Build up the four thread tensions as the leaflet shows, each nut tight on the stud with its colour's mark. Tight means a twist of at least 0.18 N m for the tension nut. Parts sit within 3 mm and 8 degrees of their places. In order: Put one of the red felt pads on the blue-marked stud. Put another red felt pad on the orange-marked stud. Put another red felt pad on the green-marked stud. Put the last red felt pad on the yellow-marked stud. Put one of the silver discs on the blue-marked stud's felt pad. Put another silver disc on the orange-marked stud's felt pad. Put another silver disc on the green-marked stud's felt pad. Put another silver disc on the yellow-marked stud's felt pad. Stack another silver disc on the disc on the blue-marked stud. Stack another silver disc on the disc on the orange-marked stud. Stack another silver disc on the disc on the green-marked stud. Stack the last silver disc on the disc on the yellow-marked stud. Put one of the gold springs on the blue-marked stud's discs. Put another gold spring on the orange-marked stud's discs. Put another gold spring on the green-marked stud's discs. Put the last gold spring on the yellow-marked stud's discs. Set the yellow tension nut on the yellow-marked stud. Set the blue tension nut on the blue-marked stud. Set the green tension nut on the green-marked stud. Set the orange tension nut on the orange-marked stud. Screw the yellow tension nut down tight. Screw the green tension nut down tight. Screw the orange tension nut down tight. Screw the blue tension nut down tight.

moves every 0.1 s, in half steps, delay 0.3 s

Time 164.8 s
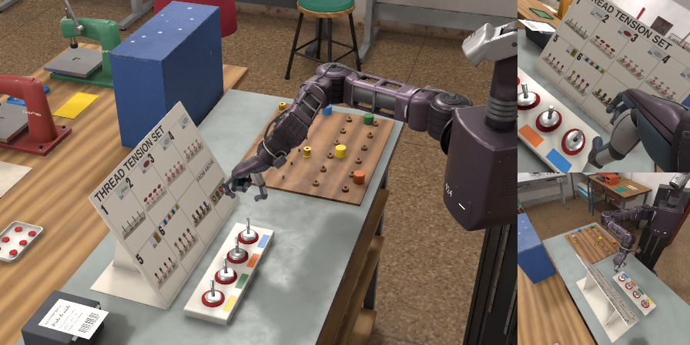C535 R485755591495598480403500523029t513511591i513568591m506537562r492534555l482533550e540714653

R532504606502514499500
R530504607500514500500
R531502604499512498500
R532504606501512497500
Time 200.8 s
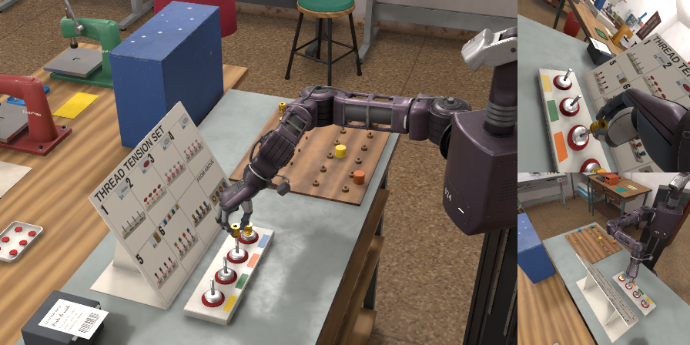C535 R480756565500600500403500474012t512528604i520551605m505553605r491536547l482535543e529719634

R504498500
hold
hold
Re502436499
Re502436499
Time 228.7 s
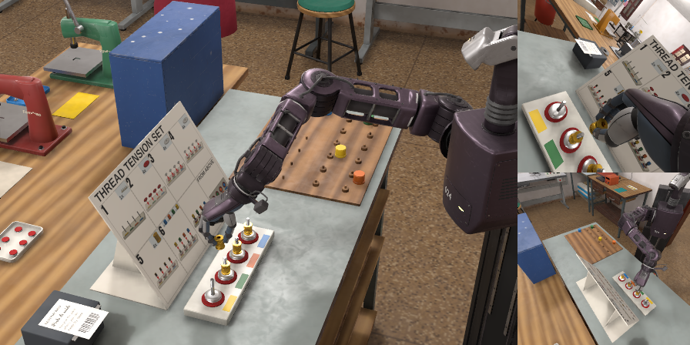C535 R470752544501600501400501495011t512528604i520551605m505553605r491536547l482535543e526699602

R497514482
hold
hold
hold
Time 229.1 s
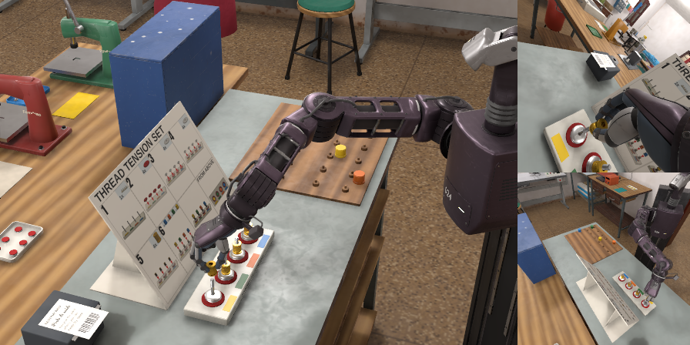C535 R468755532501600500400501492011t512528604i520551605m505553605r491536547l482535543e527703592

R502500499
hold
R503500501
hold
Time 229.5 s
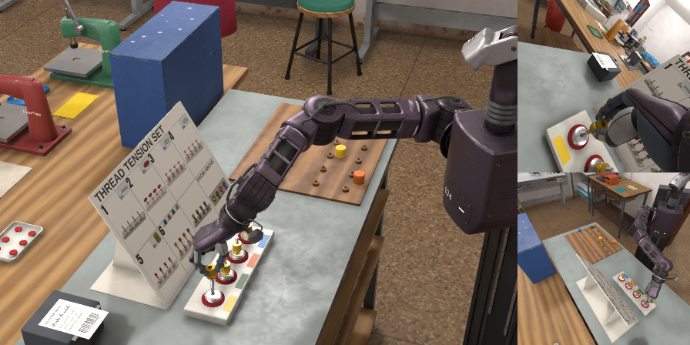C535 R467756531500600500400500492011t512528604i520551605m505553605r491536547l482535543e527704591

hold
hold
R504504499
R504508499
R504512499
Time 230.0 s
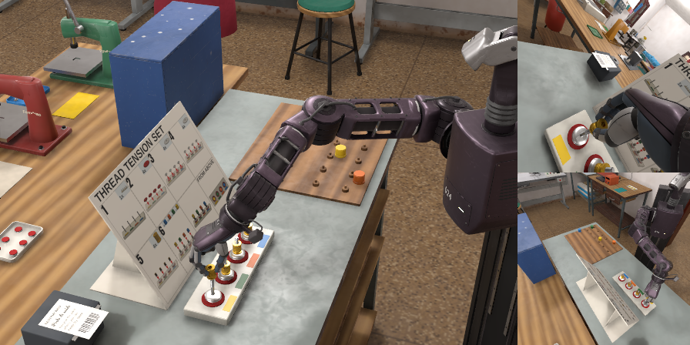C535 R467756532500600500400500492011t512528604i520551605m505553605r491536547l482535543e527704591

R504514499
hold
R502502499
hold
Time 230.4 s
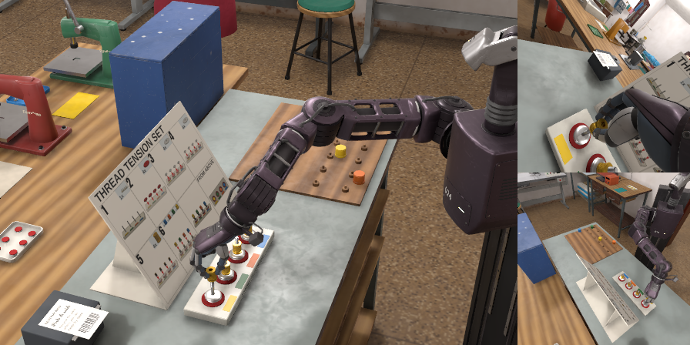C535 R467758532500600500400500492011t512528604i520551605m505553605r491536547l482535543e526705591

hold
hold
Rt502514495
hold
hold
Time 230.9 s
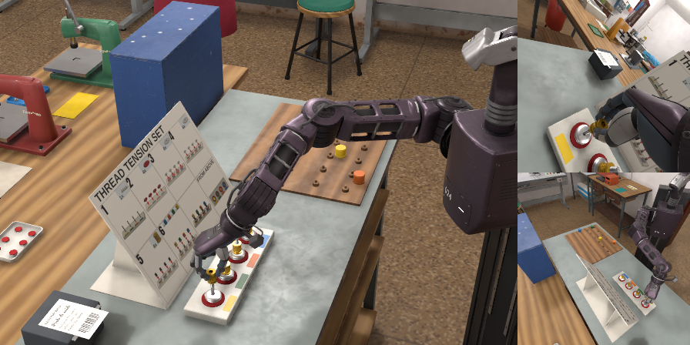C535 R467759532500600500400500492011t512528604i520551605m505553605r491536547l482535543e526705591

R504520499
R504540499
R502546499
R502536499t501511496i499495498m500493497
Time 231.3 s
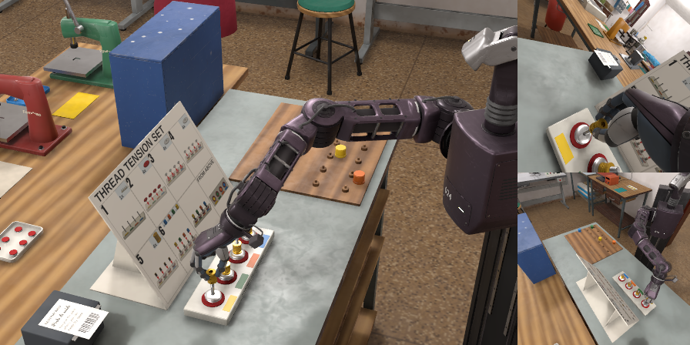C535 R467759532500600500400500492011t513528604i520551605m505553605r491536547l482535543e526705591

R504520499t500504499i499498499m500498499
Rt500499500i500501500m500501500
Rt500497500i500503500m500503500
R502498499t500496500i500505500m500505500
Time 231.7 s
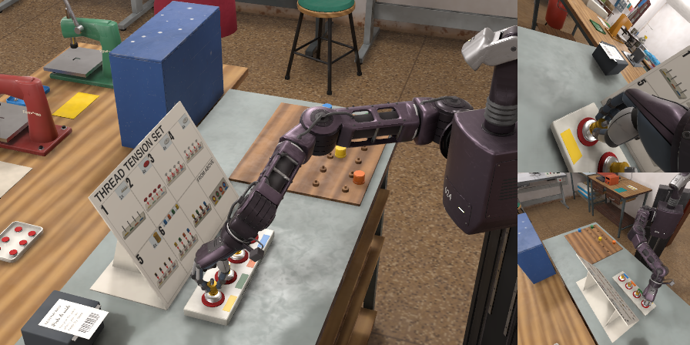C535 R468768532500600501400500492012t513528604i520551605m505553605r491536547l482535543e526710591

Rt500490500i500510500m500510500r500498502l500499501
Rm500506500r500499502l500498505
Rt500494500r500499505l500499503
Rt500498500m501500500
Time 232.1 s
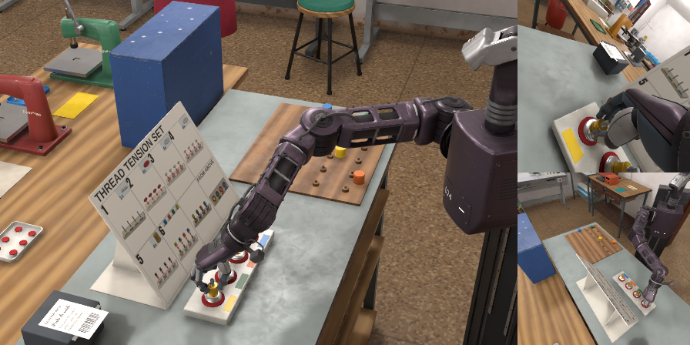C535 R468768532500600500400500492024t513522604i520557605m505559605r491536548l482535543e526711591

Rl501500501
Rr500500502
Rl500500501
Rr500500502l500500501
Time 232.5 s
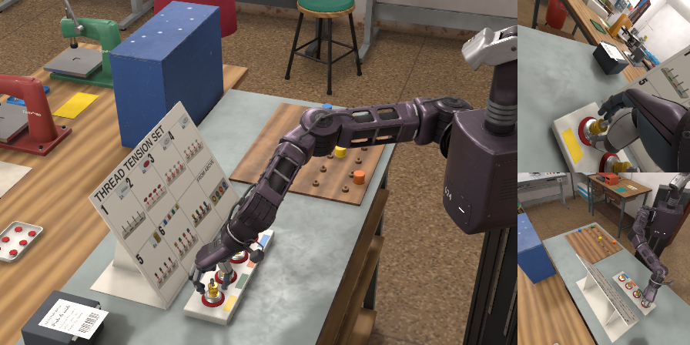C535 R468768532500600500400500492034t512516604i520562605m505562605r492535552l482533547e526711591

Rl500500501
Rl500500501
R502494499r500499501l500500501
R502472499l500500501
R503448503
R512438530l501500501
R520440561500502500500e498448574
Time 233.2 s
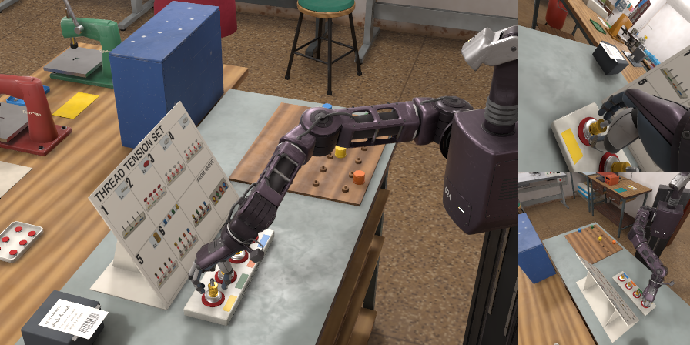C535 R467768532500600500400500492034t512516604i520562605m506562605r492534555l482533549e526711591

R527460588500504500500
R533480603499506498500
R535494609499506498500
R540498609500506500500e518488609
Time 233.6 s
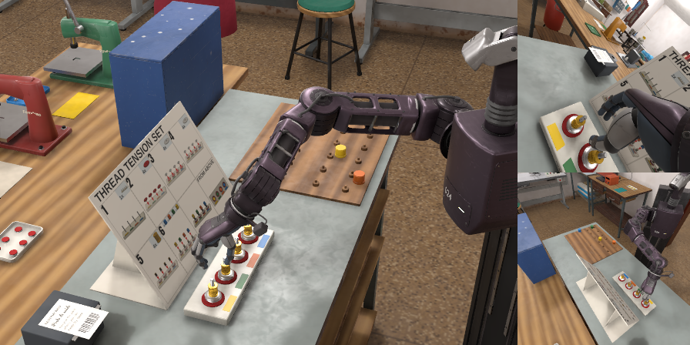C535 R470755540499600500400499492034t512516604i520562605m506562605r492534555l482533550e526703599

R543502606502508499500e527488604
R544504605501508497500e533492599
R545504607501510497500
R547504606501510497500
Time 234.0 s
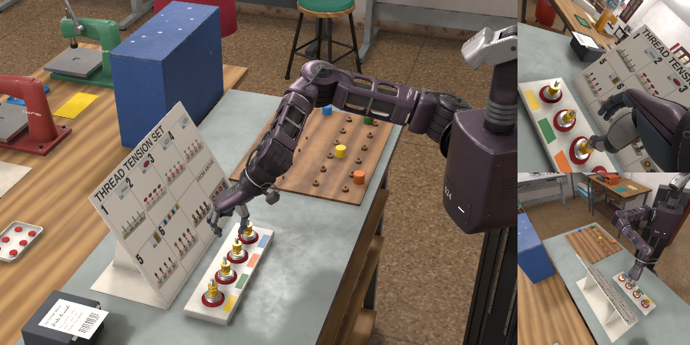C535 R477754563499600500400499497034t512516604i520562605m506562605r492534555l482533550e528698623

R550504603502510499500
R552504602502510499500
R554504601501512497500
R556504601501512497500
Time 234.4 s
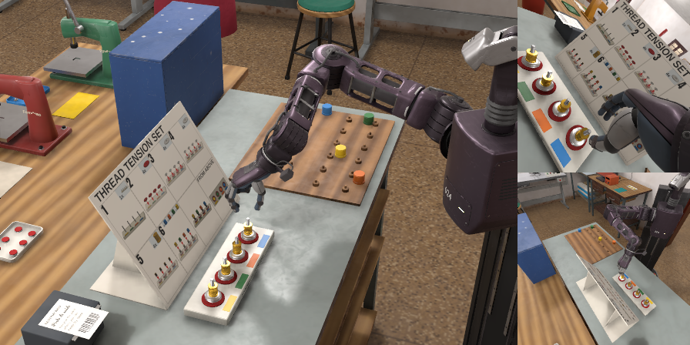C535 R487755585500600500400500503034t512516604i520562605m506562605r492534555l482533550e536698644

R557504600502512499500
R559504599500512500500
R560504596499512498500
R561504594501514497500
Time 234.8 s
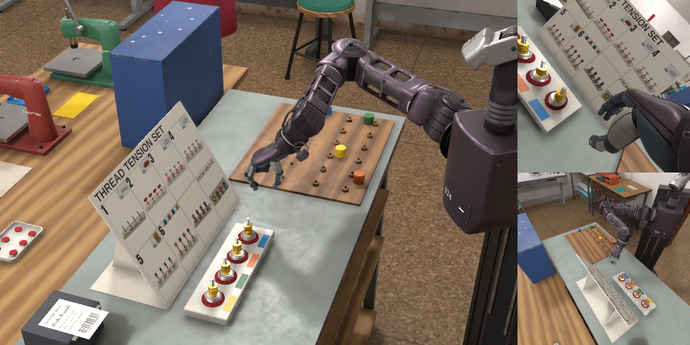C535 R499756610499600500401499513034t512516604i520562605m506562605r492534555l482533550e554705667

R555504579502512499500
R548504567502510499500
R547504563502510499500
R555504573501510497500
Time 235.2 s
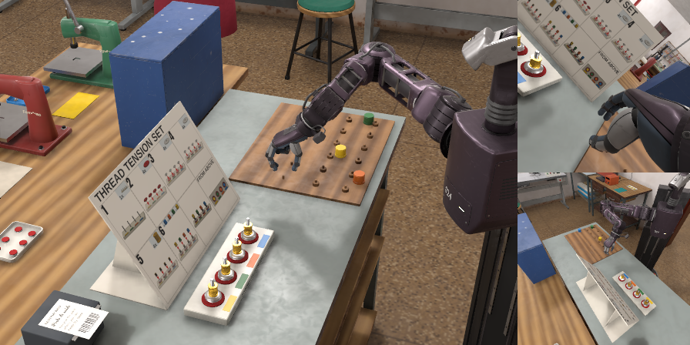C535 R510756627500600499402500521034t512516604i520562605m506562605r492534555l482533550e570712677

R564504584499512498500e621500518
R570502588500514500500e631464510
R573502585502514499500
R572504583502512499500
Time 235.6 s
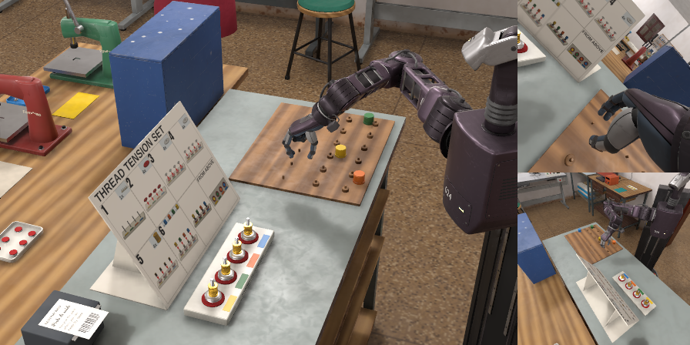C535 R521757642500600499404500528034t512516604i520562605m506562605r492534555l482533550e589720683

R572508583502512499500e621478473
R569514576502512499500
R563520565500510500500
R544528545500508500500
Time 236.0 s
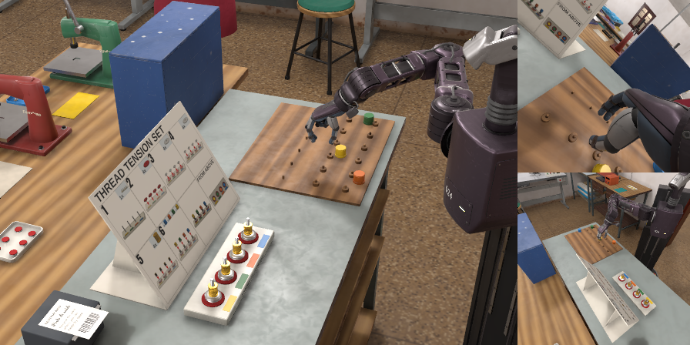C535 R537758661500600500407500537034t512516604i520562605m506562605r492534555l482533550e617716683

R526530528
R511520511
hold
hold
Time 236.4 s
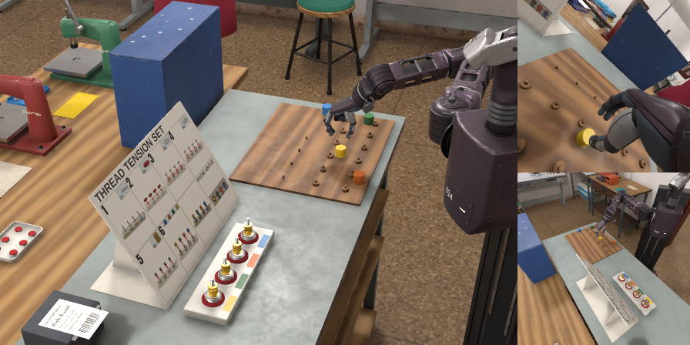C535 R549763674499600500410500543034t512516604i520562605m506562605r492534555l482533550e636712676

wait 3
R497500497
R495500498
R495500498
hold
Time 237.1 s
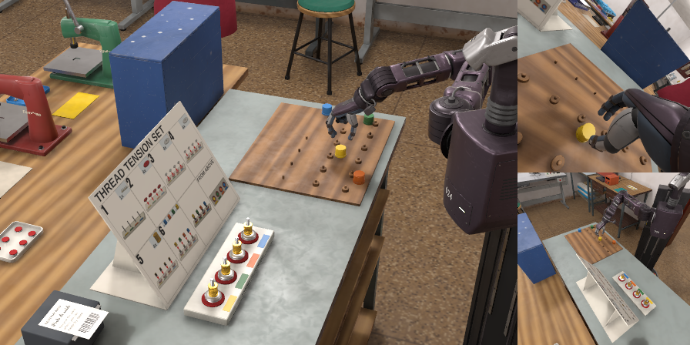C535 R550765675500600500410500543034t512516604i520562605m506562605r492534555l482533550e638713676

hold
hold
Rt500498501i499503502m500501501
Rt500490501i499512502m499508501r500497508l500499503
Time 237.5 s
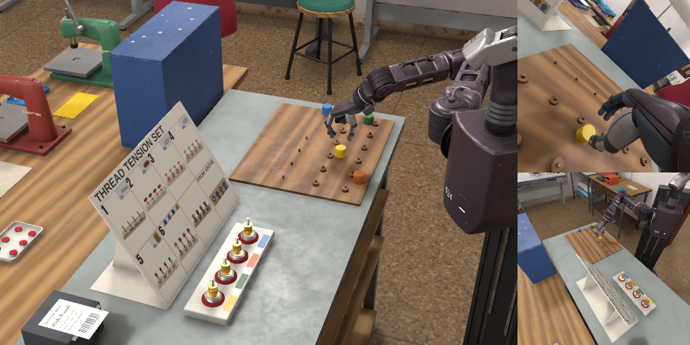C535 R549765675500600500410500543034t512516604i520562605m506562605r492534555l482533550e637713676

Rt500481501i498517501m499517502r499508532l501498518
Rt500478498i498521497m498522500r496537545l498516537
Rt500483497i498515497m498519499r498551536l494547534
Rr499546514l493554516
Rr501522500l497534500
Ri500501500r500511498l500513495
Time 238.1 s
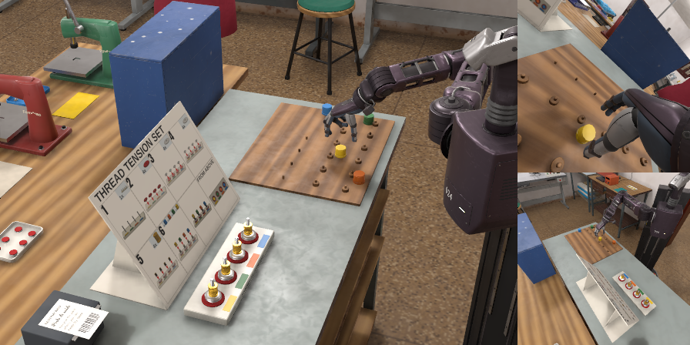C535 R549765675500600500410500543069t512498606i518581606m504579607r490542589l483532571e637713676

Rl500506497
hold
hold
R499504496t500508502i500496502m500495500r500496500l500496502
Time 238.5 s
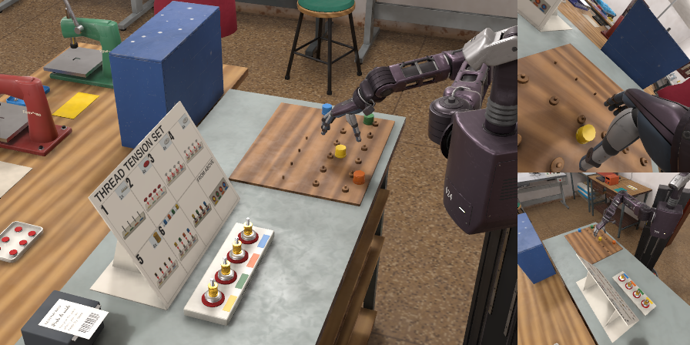C535 R549765675500600500410500543081t512489603i517590604m503590606r489588603l477584588e637713676

R499510496t500517502i500488502m500488500r500488500l500491505
R499514498i500488501
R499516498t500511500i500492499m500489500r500489500l500493503
R499518498t500509500m500488500r500489500l501491502
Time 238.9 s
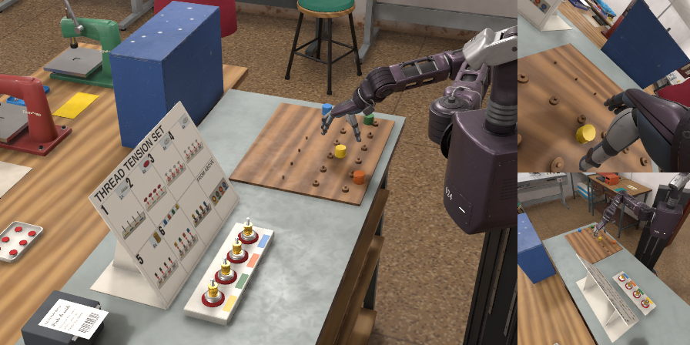C535 R549765675500600500410500543081t512491603i517588604m503588605r489589603l476587586e637713676

R499520498t500503500i500493499m500490500r500490500l501492501e497514503
R499530498t500503500i500496500m500495500r500495500l500494500
R499538496t500502500i500495500m500498500r500498500
R497532497i500496500
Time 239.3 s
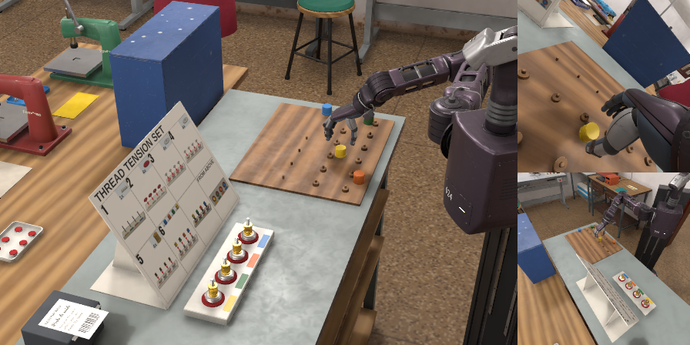C535 R549769675500600500410500543053t512508605i517575605m503573606r489573603l477575591e637714676

R497520497i500498500m500498500
R499508498t501507499i500496500m500497499
Rt500502500i500499500m500499500
R499500498t500499500m500501500
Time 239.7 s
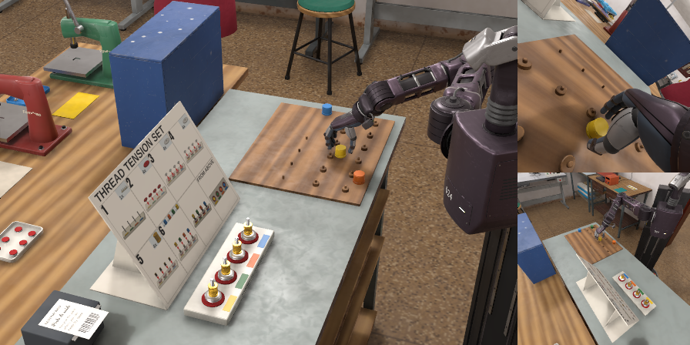C535 R549776675500600500410500543044t512511605i517569605m503567606r489568603l477569591e636717676

Rt500504500i500495500m500495500r500495500l500494500
hold
Ri500495500m500495500r500494500l500494500
Rt500504500i500495500m500495500r500494500l500494500
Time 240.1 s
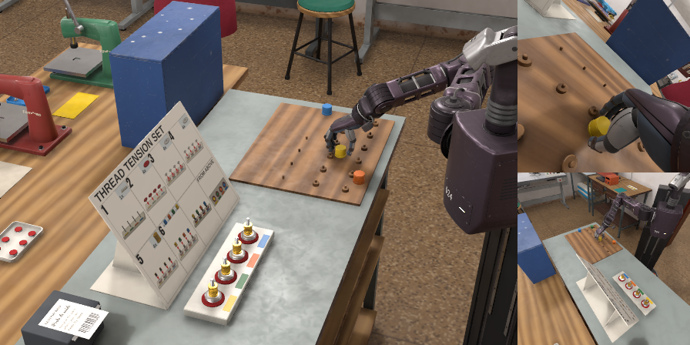C535 R549777675500600500410500543040t513513605i517566605m503566605r489568603l477569591e636718677

Rt500504500i500495500m500495500r500494500l500494500
Rt500504500i500495500m500495500r500494500l500495500
R499498498t499500500i500494500m501500500r500494500l500495500
R499490498t500502500i500499500m500499500r500494500l500495500
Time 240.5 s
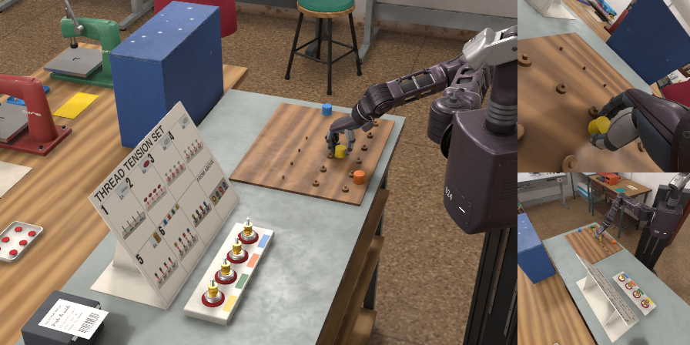C535 R549777675500600500410500543027t513519605i517559605m503559605r489560603l476560592e636718677

R499480498t500508498i500498499m500498499
R499466496t501513497i500496499m500496499e504490499
R499456496t501510498i500496499m500497499e504488499
R499468496i500494499m500496499l501499500
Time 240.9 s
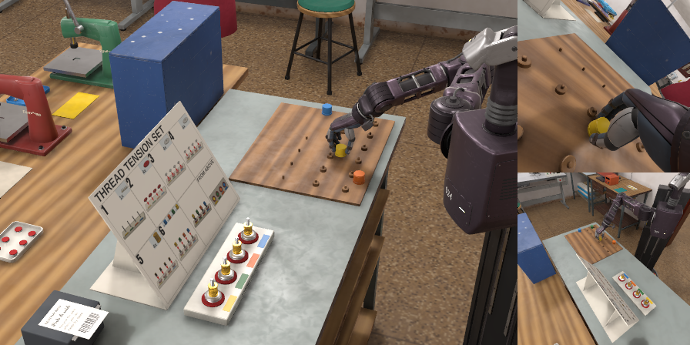C535 R549775675500600500410500543025t513519605i517556606m503558606r489552603l476554592e636717676

Rt500509498m500495498
hold
hold
hold
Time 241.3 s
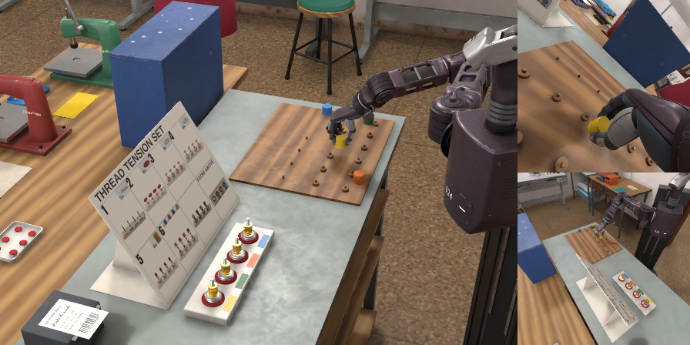C535 R549769675500600500410500543023t513521605i518556606m503558606r489551603l477552592e637715676

R488482487t500510498
R477464475500498500500
R455460453500494500500i500494498
R439468434500490500500t500511497
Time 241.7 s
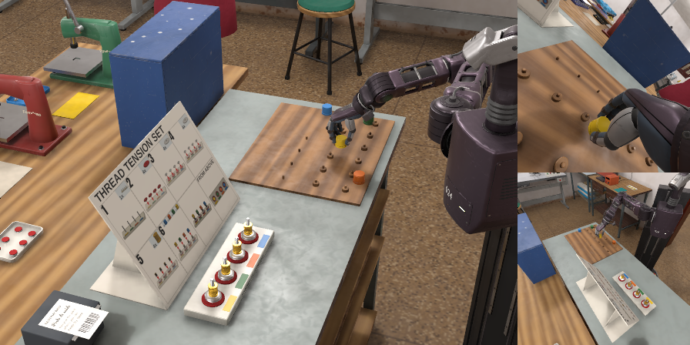C535 R549768675500600500410500543023t513521605i518556606m503557605r489551603l477552591e637715676

R427478421499488498500
R426484418500486500500t500513497
R429488414500486500500i499494498
R430492412500486500500
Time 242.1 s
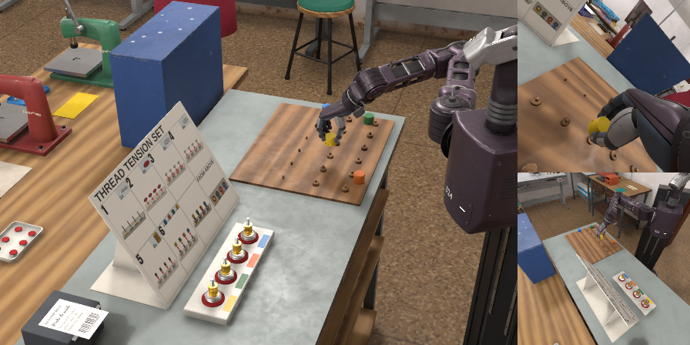C535 R539761664500600500408500538022t513521605i518556605m503557605r489551603l477552591e626713680

R432492411500484500500i500493498m501495499
R434492410500484500500
R436492410501484502500
R437494409501484502500
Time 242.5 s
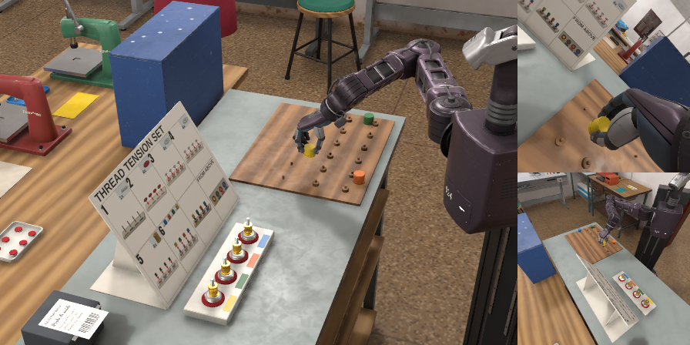C535 R522759644500600500404500527022t513522605i517556605m503558605r489551603l477552591e594714684

R439492408498484501500
R441492407498482501500
R445492406501482502500e406500449
R447492405501484502500
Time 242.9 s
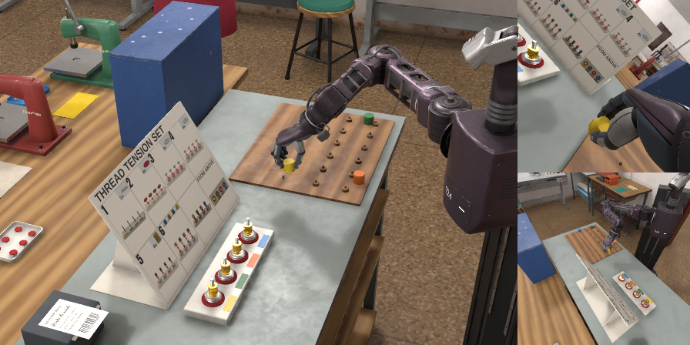C535 R510757627500600500401500517022t513522605i518556605m504558606r489551603l477552591e575715680

R449492404500484500500
R450492404498482501500
R452490403499482503500
R454490402501484502500t502512497m500494498
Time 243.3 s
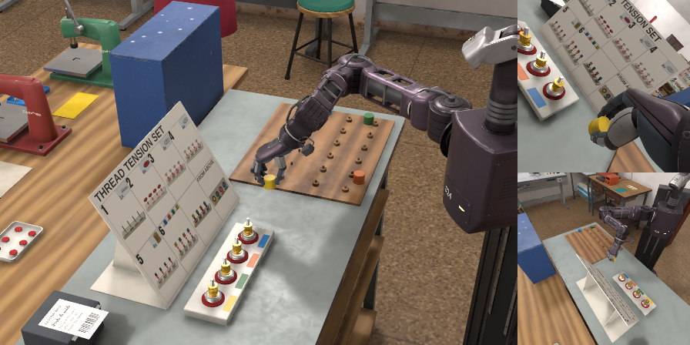C535 R498756607500600500400500505022t513522605i518556605m504558606r489551603l477552591e555715668

R454492402501484502500
R455492399499484503500
R459492398498484501500
R461490397500484500500
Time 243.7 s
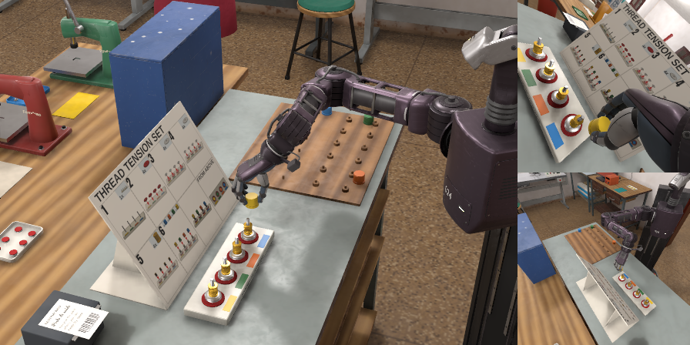C535 R487754586501600500400501492022t513522605i518556605m504558606r489551603l477552591e539716653

R463490398499484503500
R465492398499486503500
R468494399499486503500
R468496399499486503500
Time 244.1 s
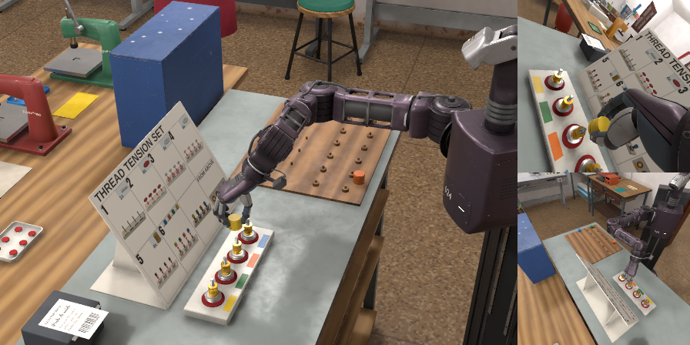C535 R478753565501600500402501480022t514522605i518556605m503557606r489551603l477552591e529716634

R473502405499488503500
R476508415501490502500
R484516438501494502500
R491522461499496503500t499512496
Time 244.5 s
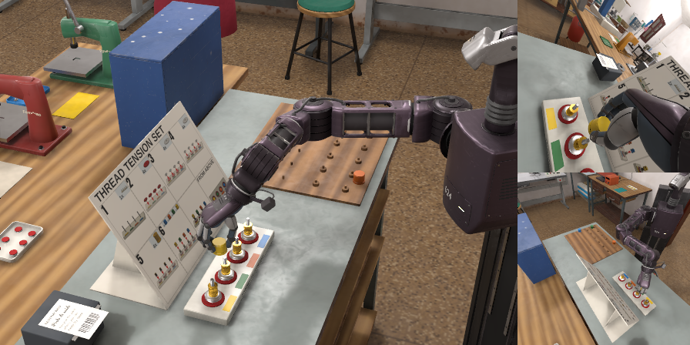C535 R471752543501600500405501470022t514522605i518556605m503557606r489551603l477552591e524716613

R497516482
Re502446495
hold
hold
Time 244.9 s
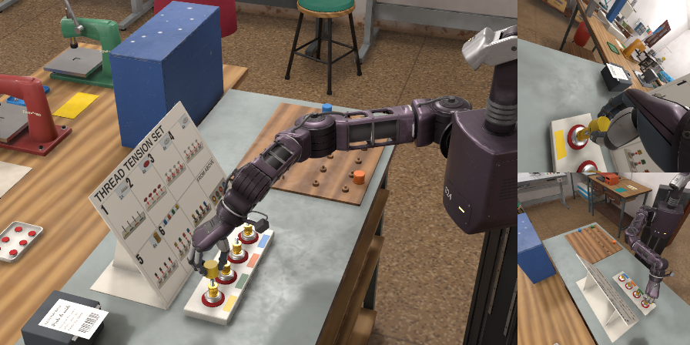C535 R467756531500600500406500466022t514522604i518556605m503558606r489551603l477552591e525717597

Re500444500
Re500432500
hold
R503500501
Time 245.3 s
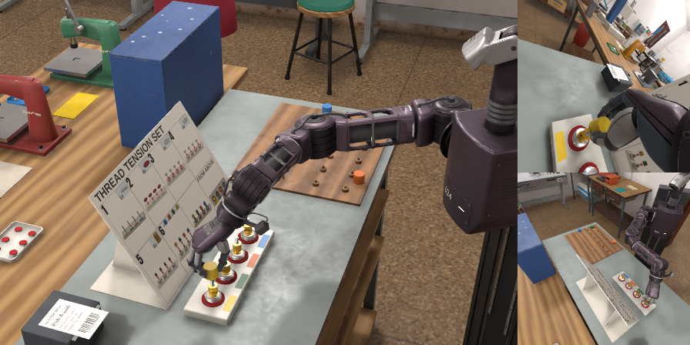C535 R467756531500600500406500466022t513522604i518556605m503558606r489551603l477552591e525718597

R501506502
R503510503t501512498i499493499
R504510500
R504508499
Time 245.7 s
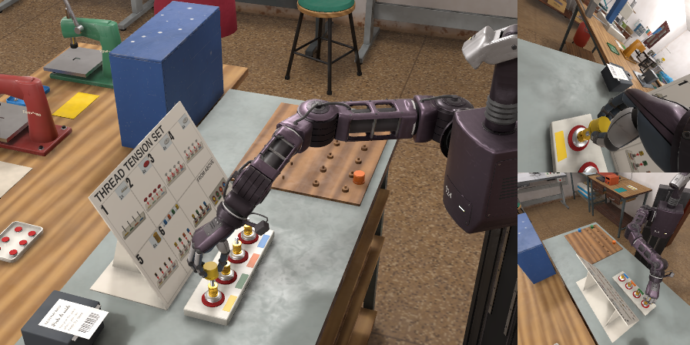C535 R467756531500600500406500466022t513522604i518556605m503558606r489551603l477552591e525709597

R502510499
R502514499
R502510499
hold
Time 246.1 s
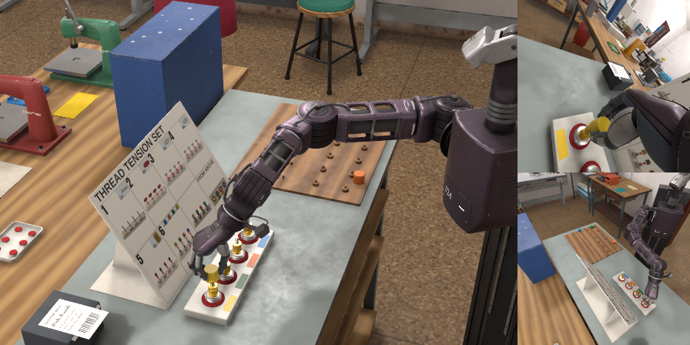C535 R467758531500600500406500466022t513522605i518556606m503557606r489551603l477552591e525710598

hold
hold
hold
R504498500
hold
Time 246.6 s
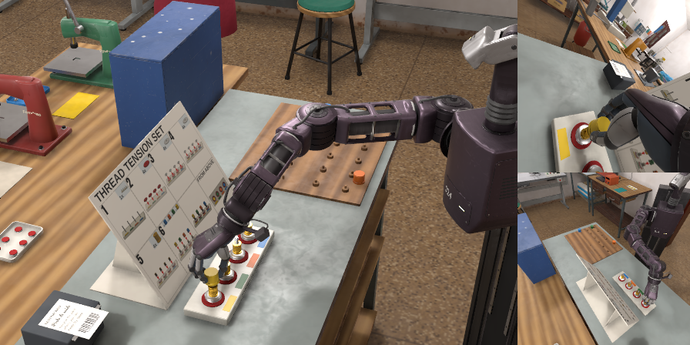C535 R467760531500600500406500466022t514522605i518556606m503557606r489551603l477552591e525712598

R504498500
hold
hold
R504506500
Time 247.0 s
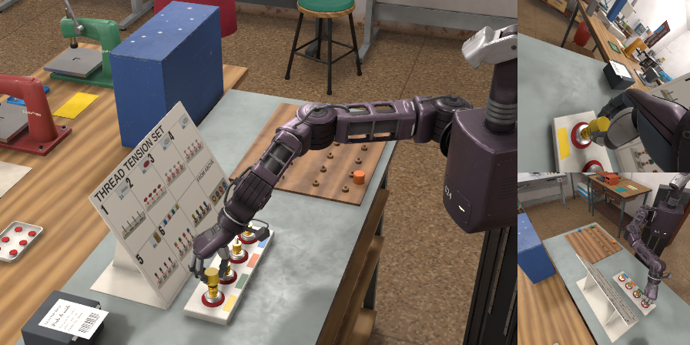C535 R468760532500600500406500466022t514522605i518556606m503557606r489551603l477552591e525711598

R504512500500506500500
R502510499502534499500
R502504499502564499500e510490449
R503500501500580500500t499510497i499491497m501493498
R503502501500578500500t499508498i499493498m501495498e520490425
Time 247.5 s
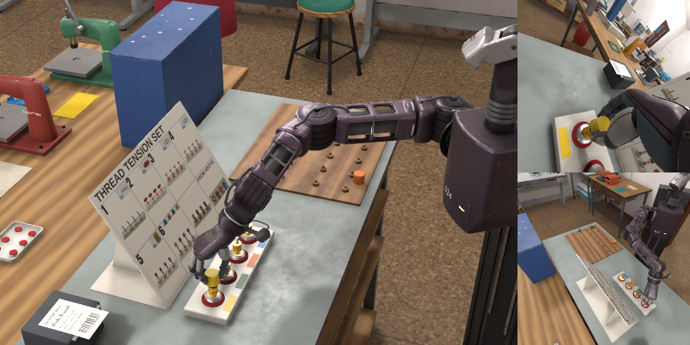C535 R468761532500600499405500467022t514523605i518557606m503558606r489551603l477552591e525712598

R503500501502552499500t500503499i500498499m500498499
R505500502502524499500t500499500i500501500m499501500r500501500l500501500
R505500502500508500500t500497500i500503500m499503500r500504500l500504500
Rt500495500i500505500m500505500r500506500l500506500
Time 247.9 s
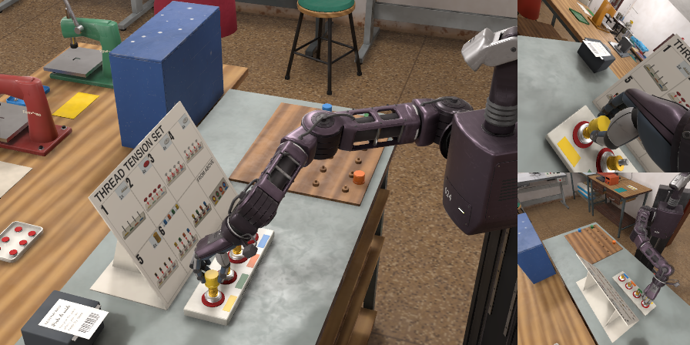C535 R467762531500600499401500517022t514522605i518557606m504558605r489551603l477552591e527710585

R503500501t499489500i500511500m500511500r500513500l500513501
Rt499492500m500506500r500510500l500513500
Ri500504500m500502500r500509499
hold
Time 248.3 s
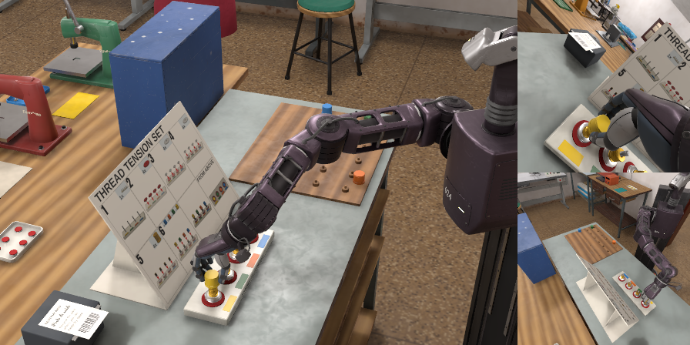C535 R468762532500600500404500528029t514519605i518561606m503562606r489555603l477556592e528710582

R504494499i500498500e501490497
R504472499e505468496
R504450505501498502500e505450507
R515444537501492502500e496432553
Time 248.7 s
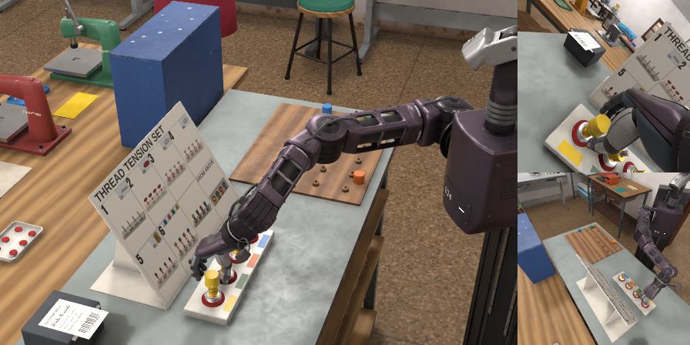C535 R468762532500600500404500528044t513512605i518568606m503567606r489566602l477568592e528710582

R529452572500488500500e489432601
R537470597499484498500e495436621
R542486604499482498500e506446627
R545498607501482497500e513462624
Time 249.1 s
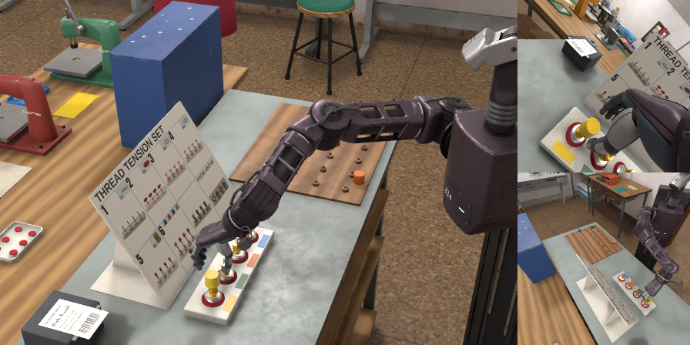C535 R469753537499600500403499524043t513511605i518567606m503567606r489567602l477568592e528696593

R544502605502484499500e519480622
R542504604502486499500e523500622
R542504604501486497500
R543504606501486497500
